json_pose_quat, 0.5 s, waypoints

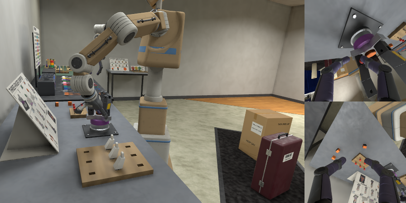R 428 -122 243, 10 20 -97, -88 48 1, 47, tips 0 -32 146, 0 32 147. L 266 412 115, -19 -67 -72, 74 -58 34, 26, tips 0 22 146, 0 -21 147. Base. Camera 85 1334 422, -6 -97 -24, -100 4 8
{"right": {"position": [0.428, -0.122, 0.243], "rotation": [0.097, -0.508, 0.854, 0.061], "gripper": 0.047, "thumb": [0.000, -0.032, 0.146], "index": [0.000, 0.032, 0.147]}, "left": {"position": [0.266, 0.412, 0.115], "rotation": [0.294, 0.857, 0.354, -0.231], "gripper": 0.026, "thumb": [0.000, 0.022, 0.146], "index": [0.000, -0.021, 0.147]}, "base": [0.000, 0.000, 0.000]}

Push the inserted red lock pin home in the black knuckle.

{"right": {"rotation": [0.097, -0.508, 0.854, 0.062]}, "left": {"position": [0.262, 0.408, 0.116], "rotation": [0.294, 0.857, 0.354, -0.232]}}
